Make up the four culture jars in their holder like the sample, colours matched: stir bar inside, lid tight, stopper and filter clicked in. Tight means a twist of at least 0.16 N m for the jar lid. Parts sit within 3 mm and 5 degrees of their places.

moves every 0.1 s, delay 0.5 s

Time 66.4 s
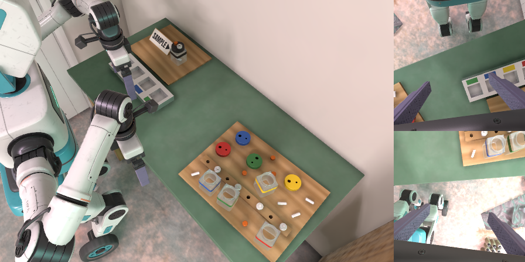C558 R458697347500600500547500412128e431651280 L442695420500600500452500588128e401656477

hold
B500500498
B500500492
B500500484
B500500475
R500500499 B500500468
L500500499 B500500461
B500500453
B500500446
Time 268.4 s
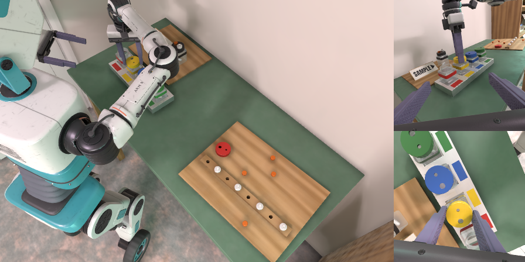C558 R436728478500600500400500502056e477665415 L383721485597521490490500400128e265682443

R500501501500539500500
R500501501500539500500
R500501500500538500500
R500501500500538500500
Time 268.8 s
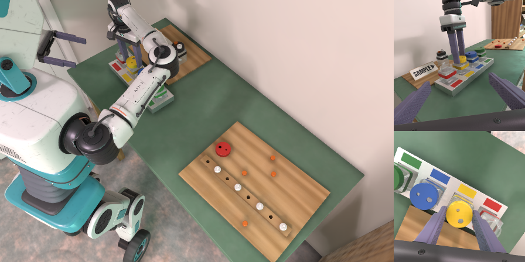C558 R436728478500600500417500556056e478665415 L383721485597521490490500400128e265682443

R500501501500538500500e499495500
R500501501500538500500
R500501500500537500500
R500501500500534500500
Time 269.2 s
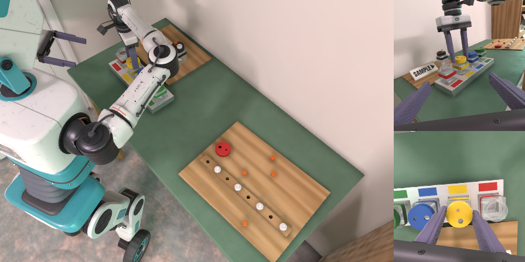C558 R436729478500600500462500593056e477664415 L383721485597521490490500400128e265682443

R500502500500527500500
R500502500500520500500
R500502500500511500500
hold
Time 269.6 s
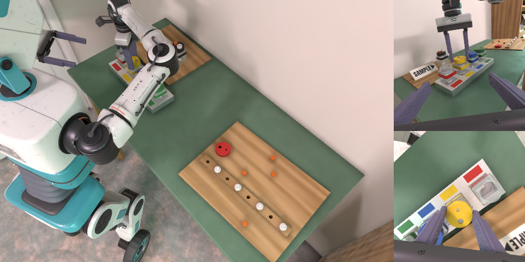C558 R436729478500600500518500598056e477663415 L383721485597521490490500400128e265682443

hold
R500502500500500500515
R500502500500500500510
hold
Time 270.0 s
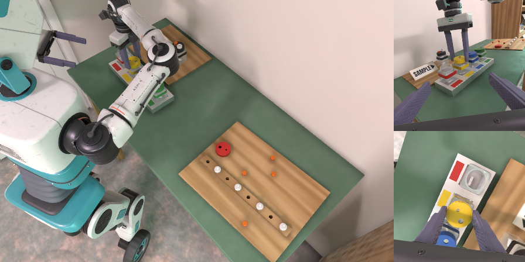C558 R436729478500600500557500582056e477662415 L383721485597521490490500400128e265682443

hold
hold
hold
hold
hold
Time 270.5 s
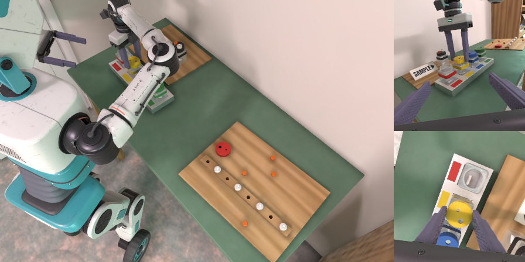C558 R436729478500600500560500580071e477662415 L383721485597521490490500400128e265682443

R500499500500491500500
R500500500500481500500
R500500500500471500500
R500500500500463500500
R500500500500457500500
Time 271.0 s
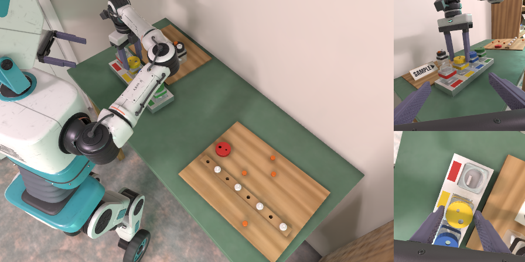C558 R436729478500600500560500580066e477662415 L383721485597521490490500400128e265682443

R501500500500454500500
R501500501500454500500
R500500501500454500500
R499500500500453500500
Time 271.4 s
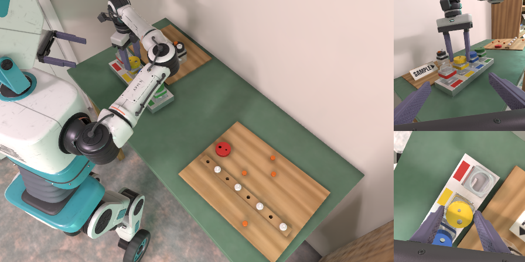C558 R436729478500600500537500593066e477663415 L383721485597521490490500400128e265682443

R499500499500453500500
R499500499500453500500
R500500500501453500500
R500500500501453500500
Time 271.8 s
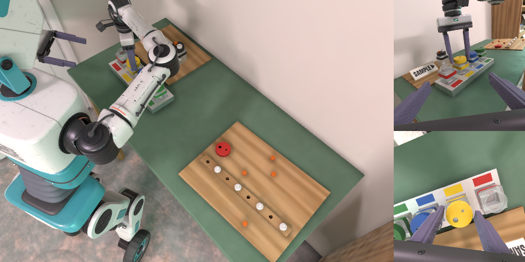C558 R436729478500600500471500596066e477664415 L383721485597521490490500400128e265682443

R501500500500454500500
R500500500500454500500
R500500500500453500500
R501500500500453500500
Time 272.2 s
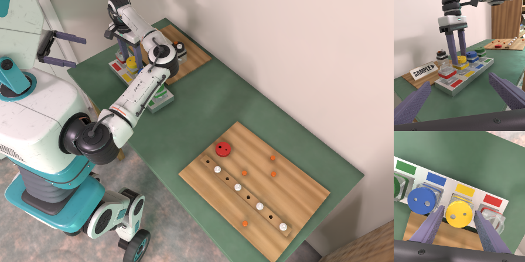C558 R436729478500600499416500554066e477664416 L383721485597521490490500400128e265682443

R501500500500454500500
R500500501500454500500
R500500501500453500500
R500500500500453500500
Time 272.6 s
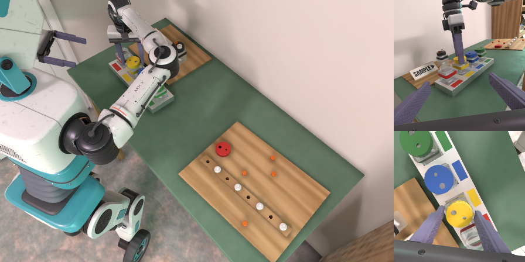C558 R436729478500600500401500486066e478665415 L383721485597521490490500400128e265682443

R500500500500454500500
R500500500500456500500
R499500500500459500500
R500500499500467500500
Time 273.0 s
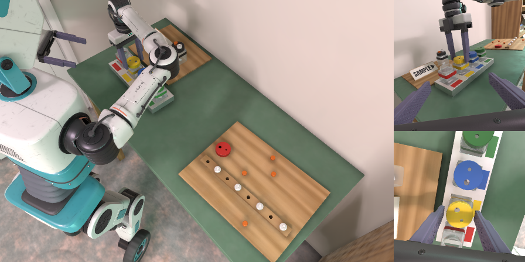C558 R436729478500600500434500425066e478666415 L383721485597521490490500400128e265682443

R500500499500476500500
R500500500500487500500
hold
R500500500500499500500
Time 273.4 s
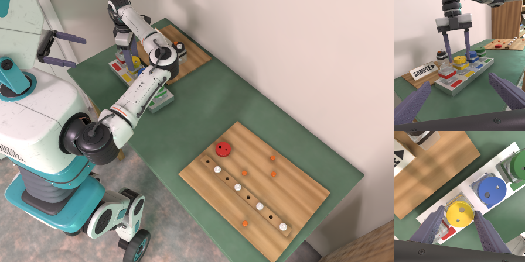C558 R436729478500600500497500400066e478666415 L383721485597521490490500400128e265682443

hold
hold
R500500500500501500495
hold
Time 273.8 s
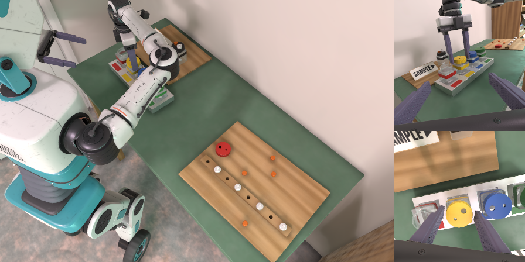C558 R436729478500600500534500406066e478667415 L383721485597521490490500400128e265682443

hold
hold
R500500500500500500495
hold
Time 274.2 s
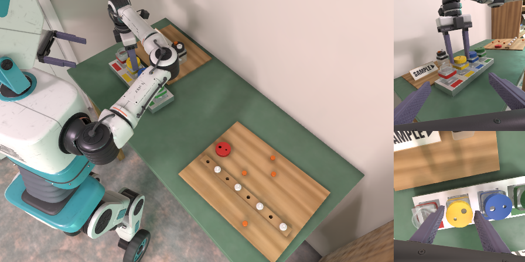C558 R436729478500600500535500406066e478667415 L383721485597521490490500400128e265682443

R500500500500500500495
hold
hold
hold
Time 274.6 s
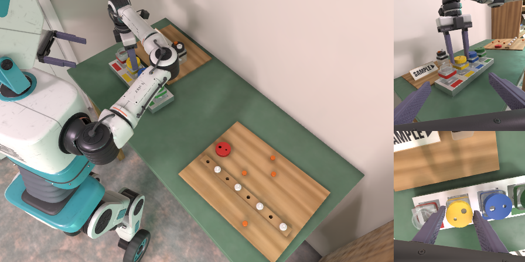C558 R436729478500600500534500406061e478667415 L383721485597521490490500400128e265682443

R500500500500507500495
R500500500500516500500
R500500500500524500500
R500500500500530500500
R500500500500534500500
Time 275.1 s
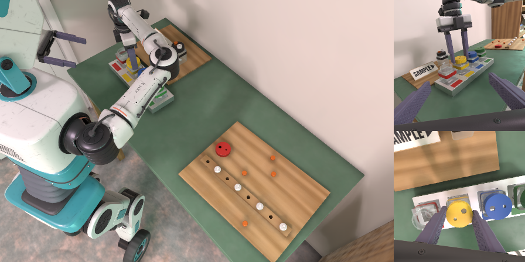C558 R436729478500600500534500406055e478667415 L383721485597521490490500400128e265682443

R500500500500536500500
R499500500500538500500
R499500500500538500500
R499500500500537500500
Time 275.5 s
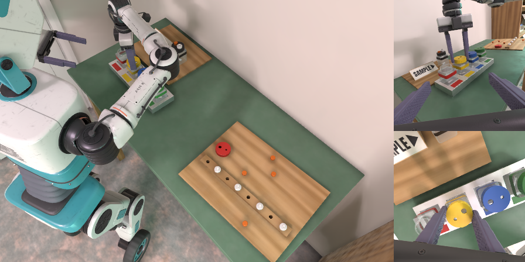C558 R436729478500600500508500400054e478666415 L383721485597521490490500400128e265682443

R500500500500537500500
R500500500500538501500
R500501500500538501500
R500501500500538500500
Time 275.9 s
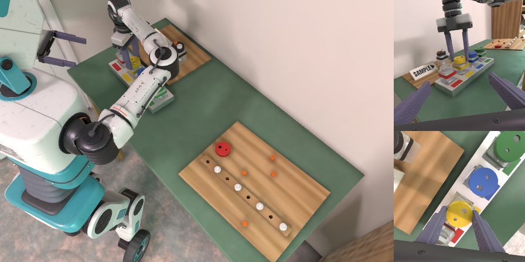C558 R436729478500600500454500411055e478666415 L383721485597521490490500400128e265682443

R499500499500538500500
R500500499500537500500
R500501499500537501500
R500500499499538501500
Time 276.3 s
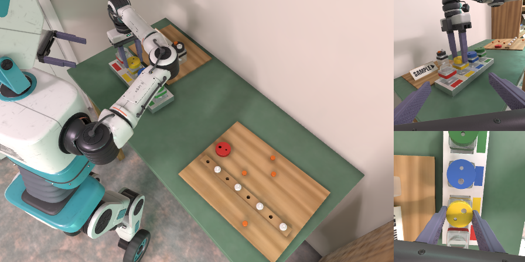C558 R436729478500600500413500450055e478666415 L383721485597521490490500400128e265682443

R499500500499538500500
R499500500500538500500e499495500
R499500500500538500500
R500500500500537500500
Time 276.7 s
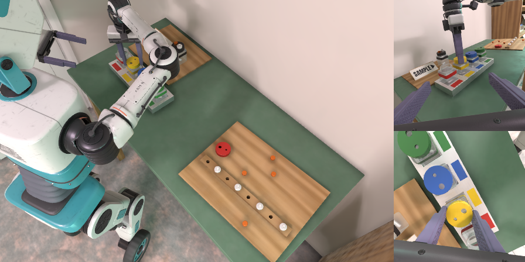C558 R436729478500600501401500512054e478666415 L383721485597521490490500400128e265682443

R500500500500537500500
R500500500500538500500
R500501500500538500500
R500501501500538500500
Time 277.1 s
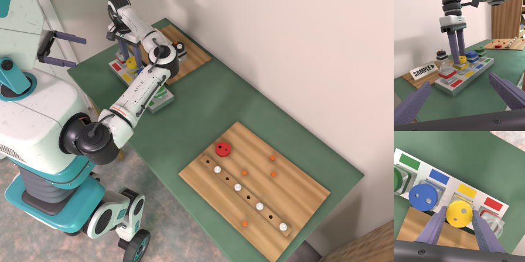C558 R436729478500600500419500558054e478665415 L383721485597521490490500400128e265682443

R499500501500537500500
R499500500500534500500
R499500500500530500500
R500500500500523500500
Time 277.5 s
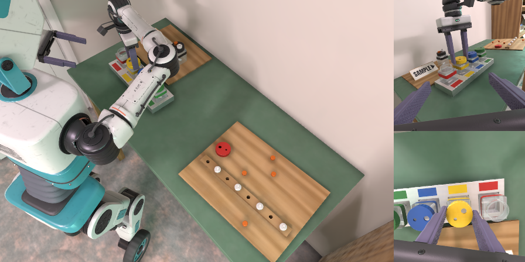C558 R436729478500600500463500593054e477664415 L383721485597521490490500400128e265682443

R500500500500516500500
R500500500500509500500
hold
hold
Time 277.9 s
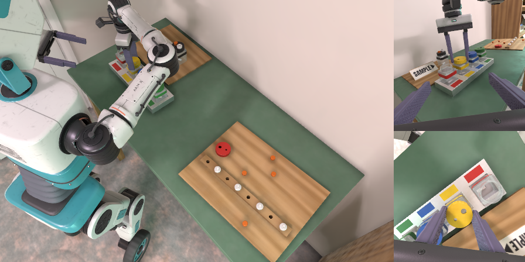C558 R436730478500600500515500599055e477663415 L383721485597521490490500400128e265682443

hold
hold
R500500500500503500514
hold
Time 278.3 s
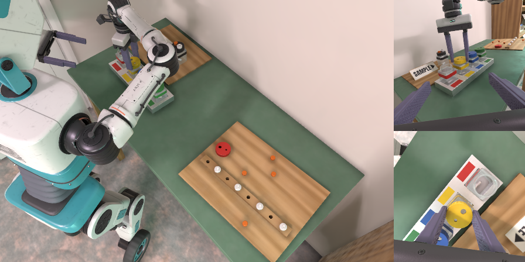C558 R436730478500600500532500595055e477663415 L383721485597521490490500400128e265682443

hold
R500500500500502500500
hold
hold
R500500500
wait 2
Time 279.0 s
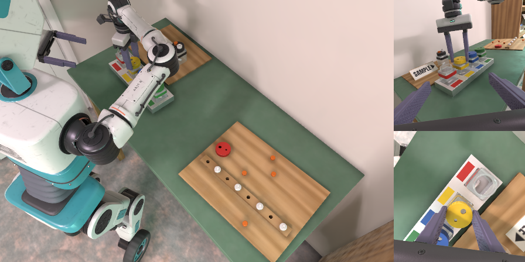C558 R436730478500600500533500594055e477663415 L383721485597521490490500400128e265682443

R500492500
R501484500
R502481498500499500500
R505483495500497500500
R510489490500494500500
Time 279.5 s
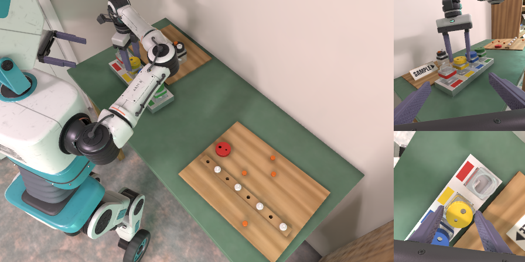C558 R436730478500600500535500594069e477663415 L383721485597521490490500400128e265682443

R516496484500491500500
R522499478500488500500
R526500473499485500500
R528501469499483500500
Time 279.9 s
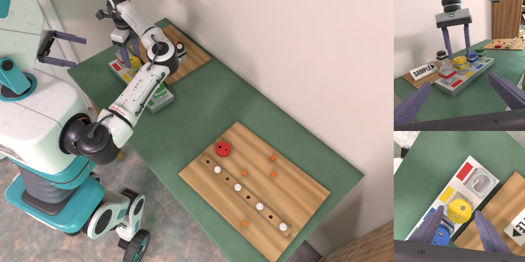C558 R437724478500600500534500594069e477660415 L383721485597521490490500400128e265682443

R528503467499482500500
R530502466499482500500
R531500466499482500500
R532498466499482500500
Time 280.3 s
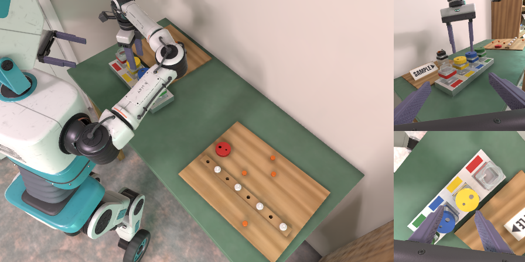C558 R443721471500600501522499598069e486659409 L383721485597521490490500400128e265682443

R531498466499482500500
R529499467499482500500
R527500469499482500500
R526501472500483500500
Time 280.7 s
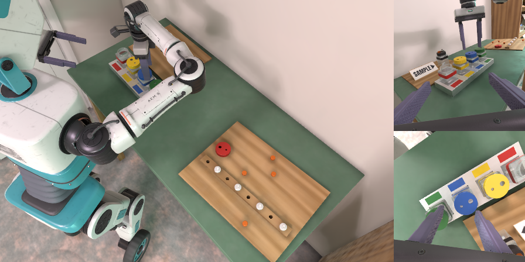C558 R456722457500600500495500600069e499661396 L383721485597521490490500400128e265682443

R525501474500483500500
R523502476499482500500e507501471
R520504478499482500500
R519505480499482500500
